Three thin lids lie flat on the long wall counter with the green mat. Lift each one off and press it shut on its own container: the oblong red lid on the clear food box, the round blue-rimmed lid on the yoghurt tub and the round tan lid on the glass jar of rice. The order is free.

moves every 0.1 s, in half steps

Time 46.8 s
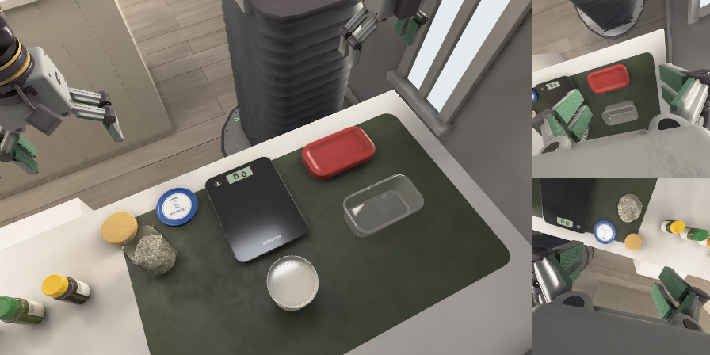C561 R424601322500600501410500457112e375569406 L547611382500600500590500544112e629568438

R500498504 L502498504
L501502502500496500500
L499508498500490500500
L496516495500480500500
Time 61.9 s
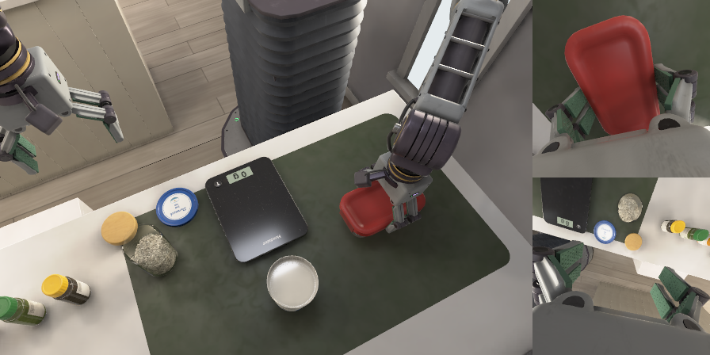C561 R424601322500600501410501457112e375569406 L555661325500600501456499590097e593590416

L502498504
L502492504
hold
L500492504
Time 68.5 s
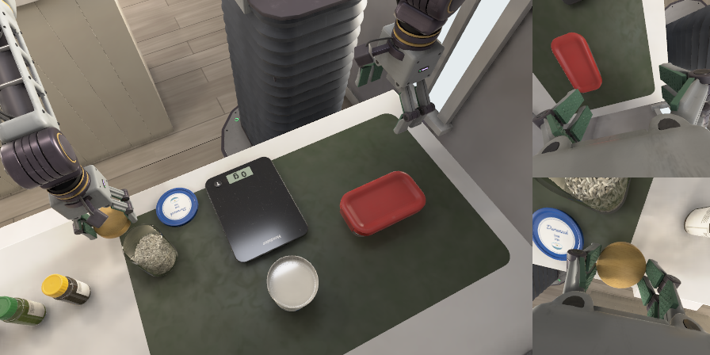C561 R413659316500600500410500457072e375572406 L551621357500600500456500590112e620570430

R503412501
R504426498
R506448500
R503470501500500500500
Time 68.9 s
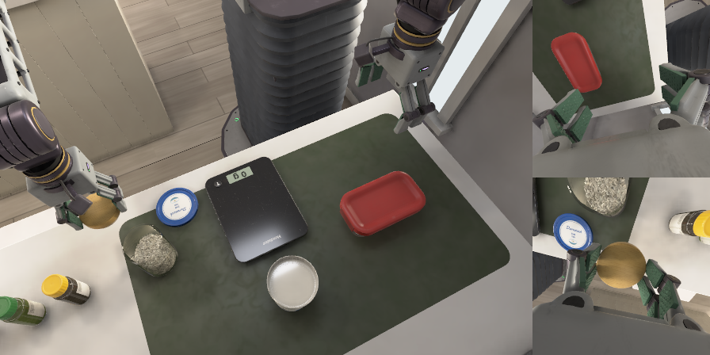C561 R414643316500600500410500457072e375568408 L551621357500600500456500590112e620570430

R501484502
hold
hold
R502494504
R503480503
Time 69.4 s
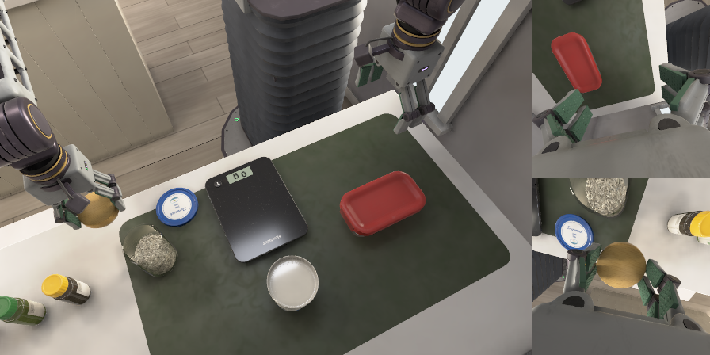C561 R414642316500600500410500457072e375568408 L551621357500600500456500590112e620570430

R506466500
R523462488
R542468476
R550480469
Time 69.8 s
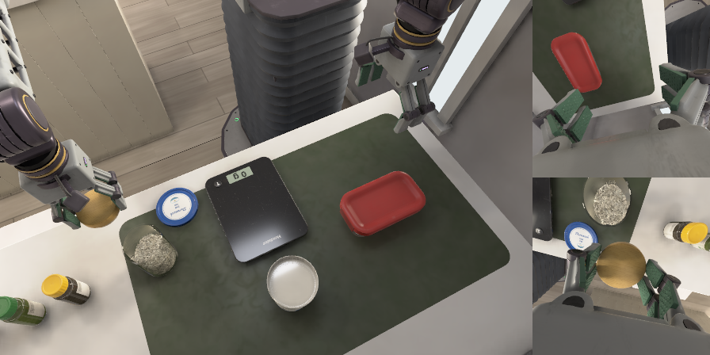C561 R418635312500600500410500456072e376575404 L551621357500600500456500590112e620570430

R552490468
R552496468e543596441
R555498466
R561498464
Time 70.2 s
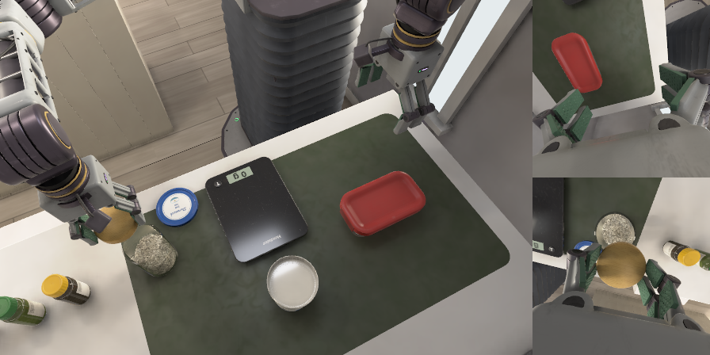C561 R429634304500600500410500457072e383594393 L551621356500600500456500590112e620569430

R551508472
R531516485
R509516496 L499496503
R502506504
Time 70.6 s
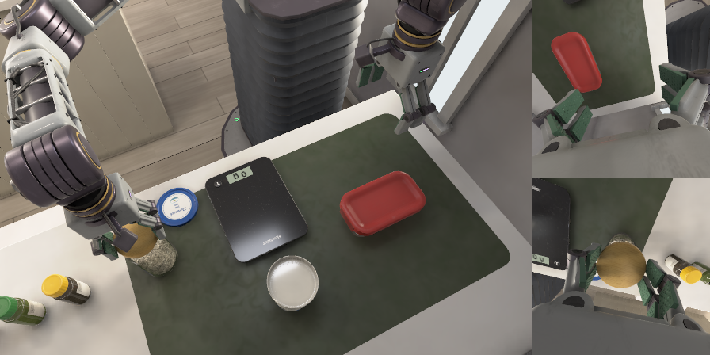C561 R437637300500600500410500456072e390601387 L551621357500600500456500590112e620569430

R500498504
hold
L503498503
R501502502
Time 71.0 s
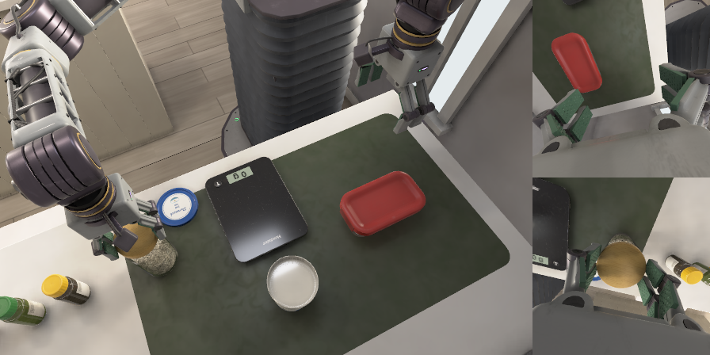C561 R437638300500600500410500456072e390601387 L551621357500600500456500590112e620569430

R501512502
R501516502
R501514502
R502512504
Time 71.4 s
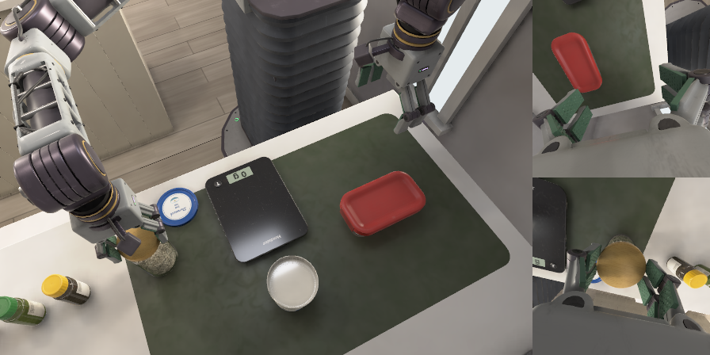C561 R437641299500600500410500456072e390602388 L551621357500600500456500590112e620569430

R502510504
R500506504
hold
hold
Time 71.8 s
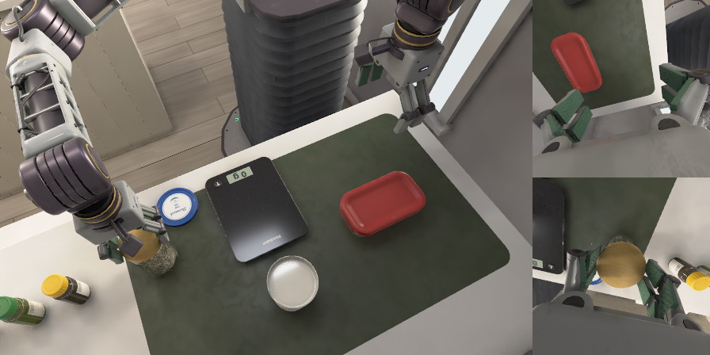C561 R437643300500600500410500456072e389602388 L551621357500600500456500590112e620569430

R501500502
R501504502
R501508502
R501512502
R501516502
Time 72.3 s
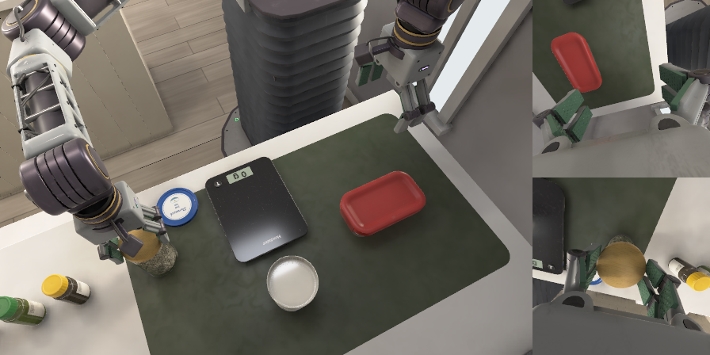C561 R437643300500600500410500456072e390602388 L551621357500600500456500590112e620569430

hold
hold
R501510502
R501504502
R501502502
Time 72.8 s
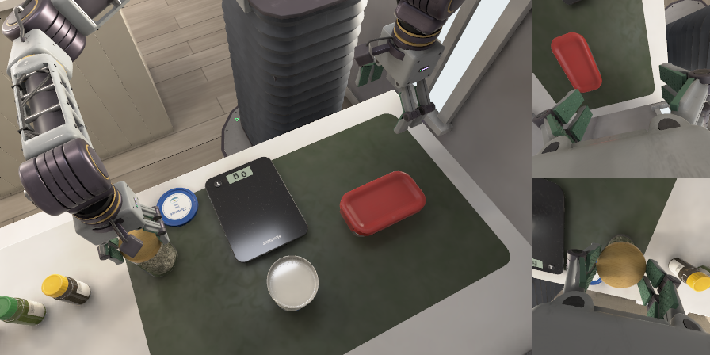C561 R437643300500600500410500456072e390602388 L551621357500600500456500590112e620569430

R502502504500500500523
hold
hold
hold
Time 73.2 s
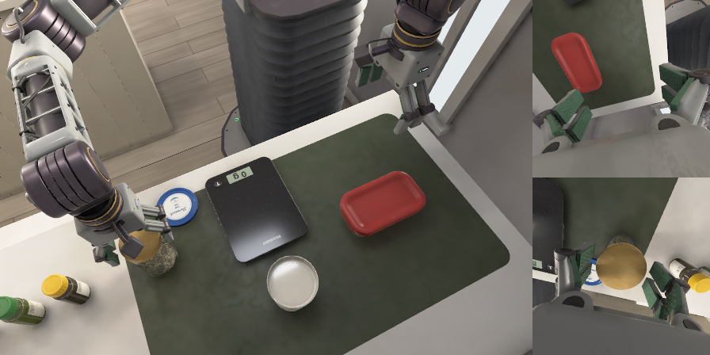C561 R437644299500600500410500456095e390603388 L551621356500600500456500590112e620569430

hold
hold
R499492503
R499478503500504500500
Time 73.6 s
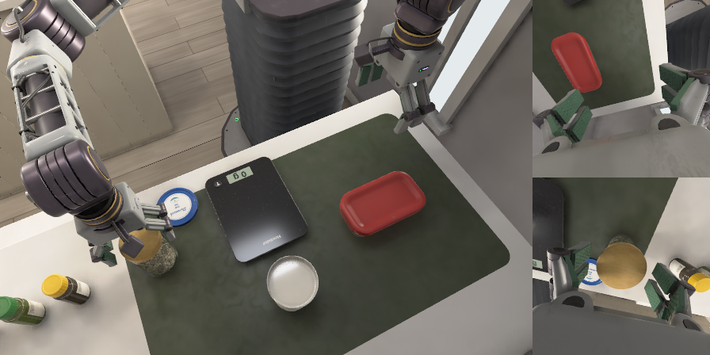C561 R437644300500600500410500456095e389602388 L551621357500600500456500590112e620569430

R502460506500510500500
R505454517500520500500
R505458528500528500500
R505478539500532500500
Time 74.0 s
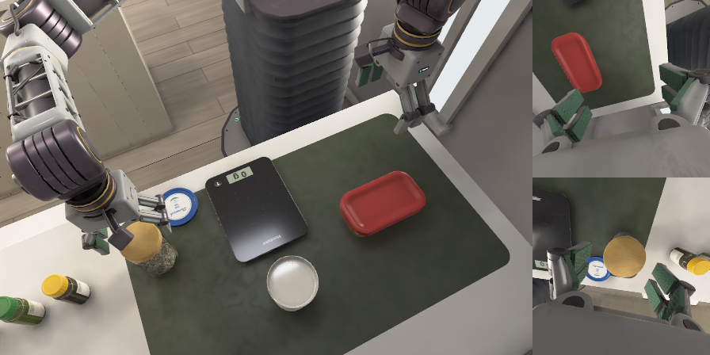C561 R437637301500600500406500467095e388600389 L551621357500600500456500590112e620569430

R506498545500532500517
R507514549500534500500
R507520549500534500500
R510522550500534500500
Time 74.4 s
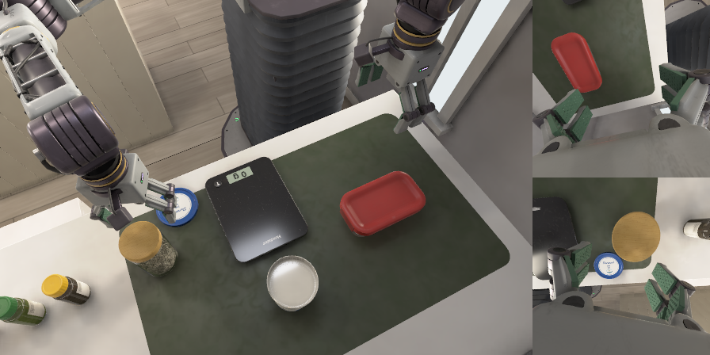C561 R438638311500600499400500491095e382594395 L551621357500600500456500590112e620569430

R510522550499534498500
R508524551499534498500
R507526549502534499500
R506532547502532499500
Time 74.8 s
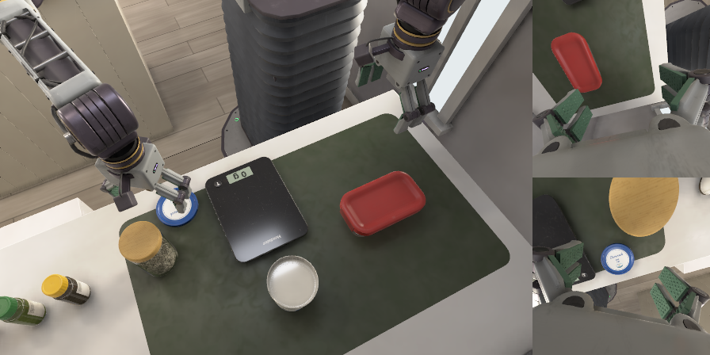C561 R440645322500600500402500521112e377581401 L551621357500600500456500590112e620569430

R507538543499532498500
R505548533499532498500
R504554524500528500500
R502548514500520500500
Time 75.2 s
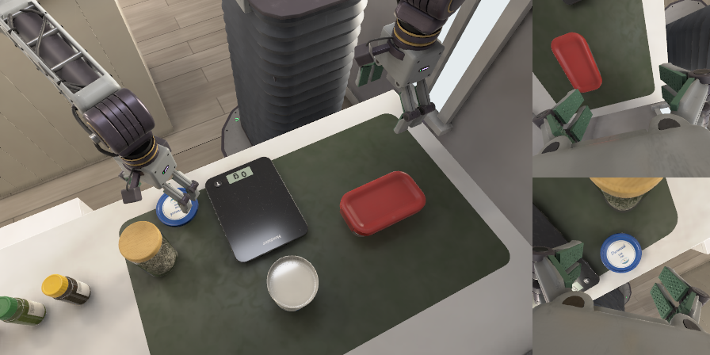C561 R441656329500600500410500543112e376575403 L551621357500600500456500590112e620569430

R501534508499514498500
R500516504
R502502504
hold
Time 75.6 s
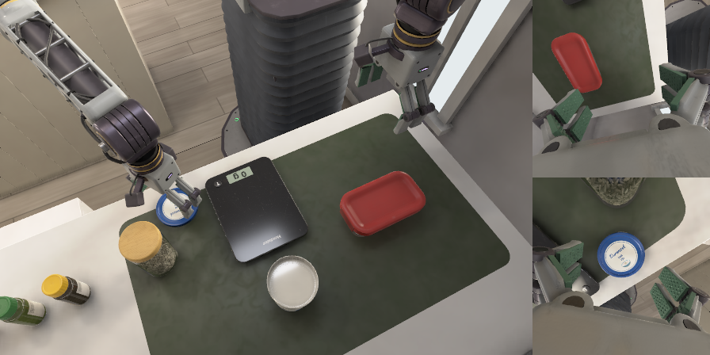C561 R442661330500600500413500549112e376576403 L551621357500600500456500590112e620569430

hold
R499510503
R499526503
R501538502
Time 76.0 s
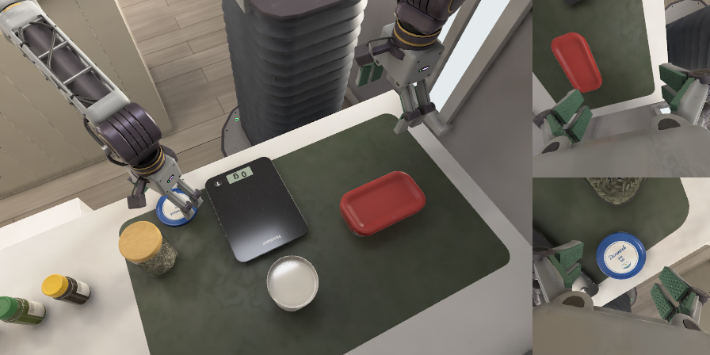C561 R442663330500600500413500549112e376578403 L551621357500600500456500590112e620569430

R500540500
R501536502
R500528504
R500518504
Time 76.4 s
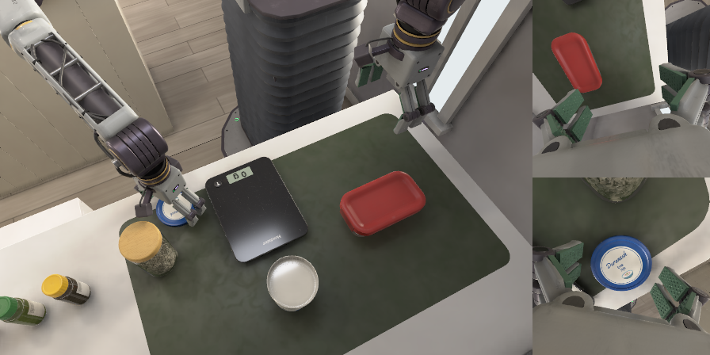C561 R442673330500600500413500549112e377583401 L551621357500600500456500590112e620569430

R501514502
R501506502
hold
hold
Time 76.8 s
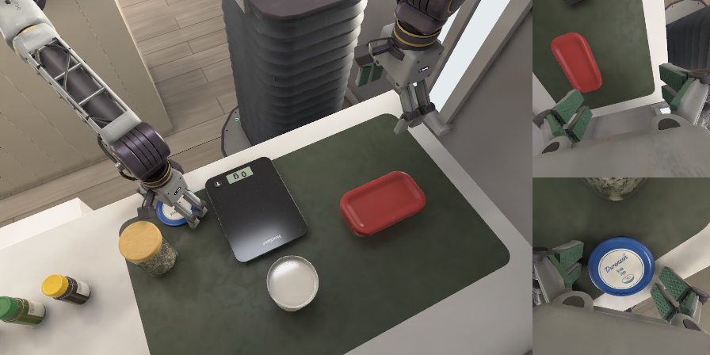C561 R442675330500600500413501549112e377584401 L551621357500600500456500590112e620569430

R500496504500500500472
hold
hold
hold
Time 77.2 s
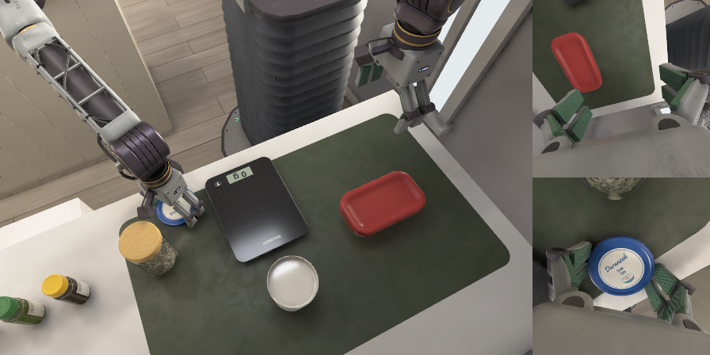C561 R442675330500600500413500549096e377584401 L551621357500600500456500590112e620569430

R501494502
R501480502
R503460501
R509440496
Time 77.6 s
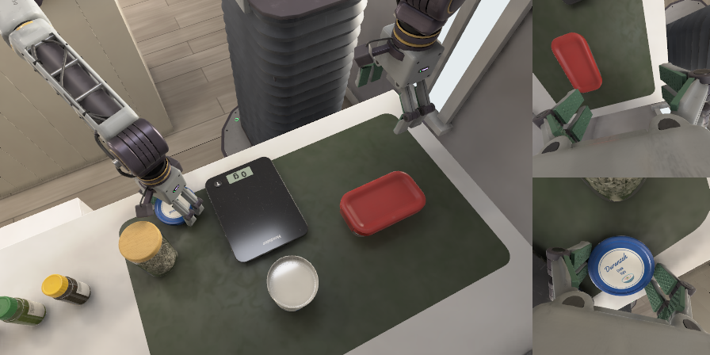C561 R442671330500600500413501549096e377582402 L551621357500600500456500590112e620569430

R521432489
R537442478
R545458468
R542472472
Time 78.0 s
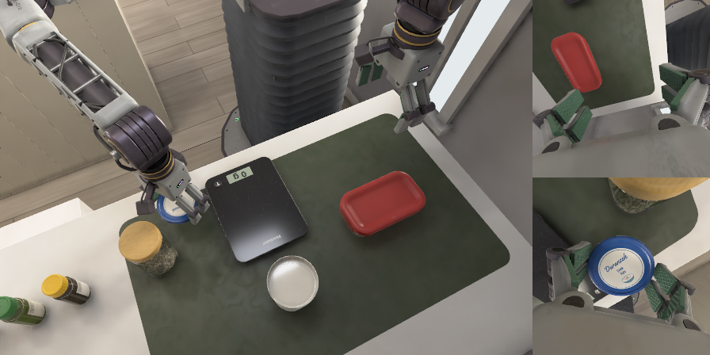C561 R449659325501600500413501549096e379592398 L551621357500600500456500590112e620569430

R531482481
R517488493
hold
R500496504
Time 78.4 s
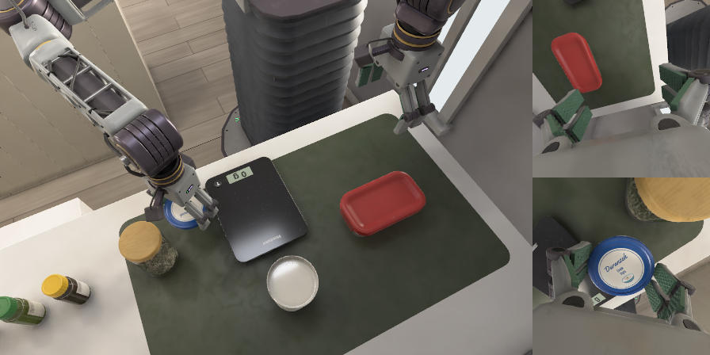C561 R453657322500600500413500549096e383599395 L551621357500600500456500590112e620569430

hold
hold
hold
hold
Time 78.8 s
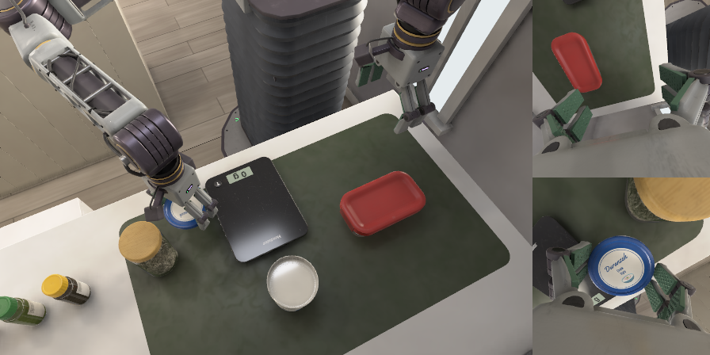C561 R453657322500600500413501548096e383599395 L551621357500600500456500590112e620569430

R501498502
hold
hold
hold
R501476502
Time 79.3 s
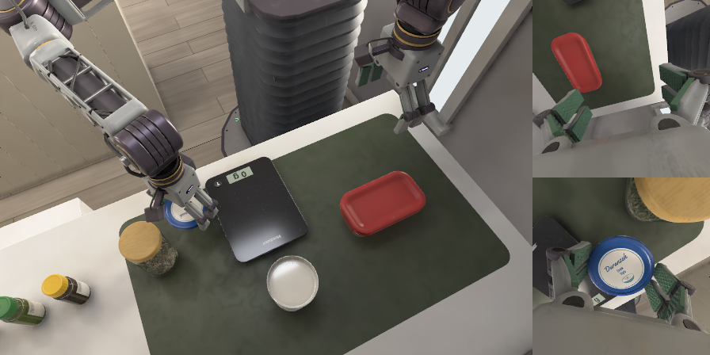C561 R453657322500600500413501548096e383599395 L551621357500600500456500590112e620569430

R504454500
R521438489e527522471
R543436474e550548453
R560454458e575562436
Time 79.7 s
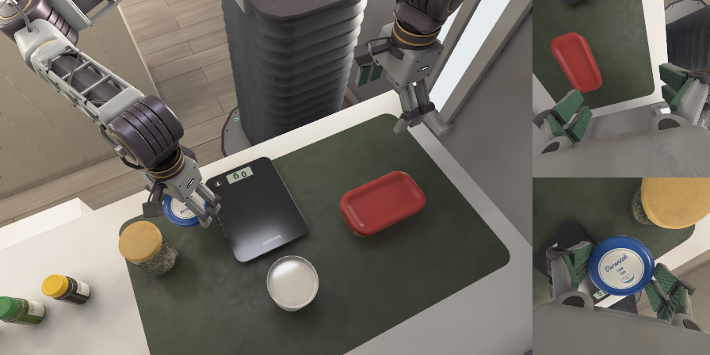C561 R457646318501600500413501548096e387603390 L551621357500600500456500590112e620570430

R572478449e587556434
R581488445
R585488443
R588488440498502501500
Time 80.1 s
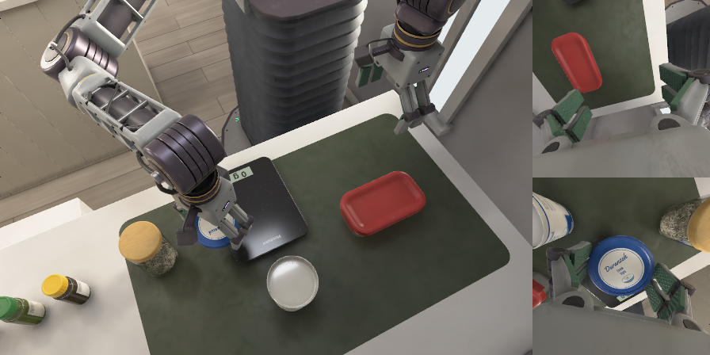C561 R474643306500600501412500548096e407612377 L551621356500600500456500590112e620570430

R588488440
R588490440
R586490441
R584490442
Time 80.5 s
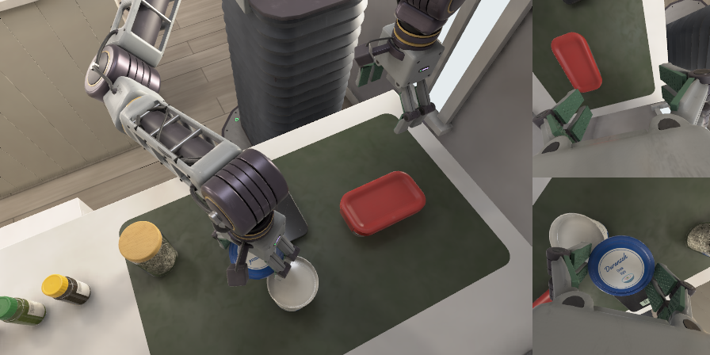C561 R493641292500600501413499549096e430612366 L551621357500600500456500590112e620569430

R579492446
R558504461
R531518481
R510518494
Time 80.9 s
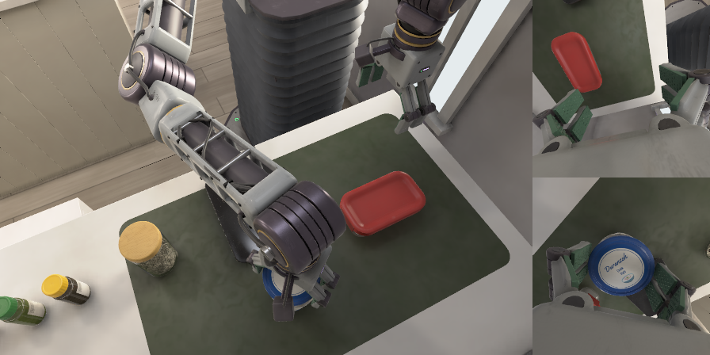C561 R505642283500600500413500549096e446608362 L551621357500600500456500590112e620569430

R502510499
R501500502
hold
hold
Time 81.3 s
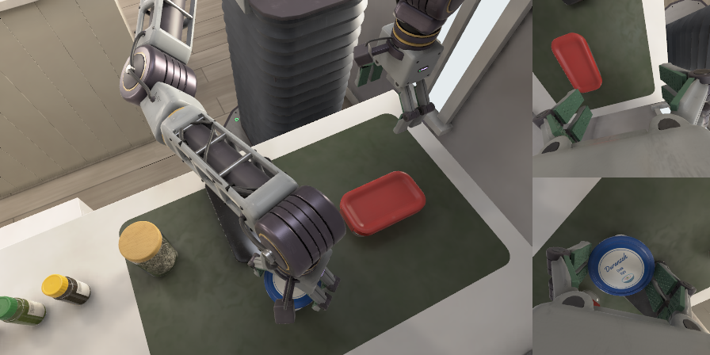C561 R506643282500600500413500549096e446608362 L551621357500600500456500590112e620569430

hold
R502506504
R502516504
R502518504
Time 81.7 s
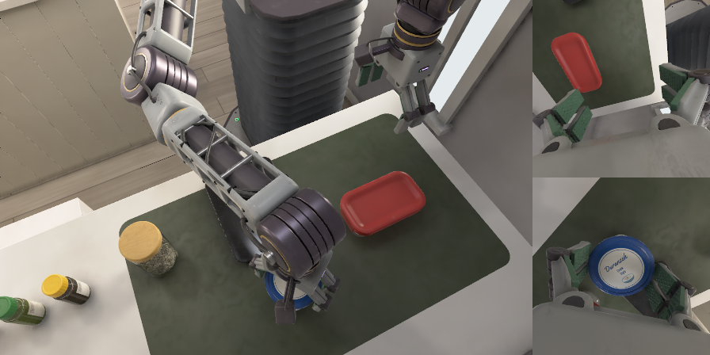C561 R506645282500600500413500549096e446609362 L551621357500600500456500590112e620569430

R502512504
R500510504
R500508504
hold
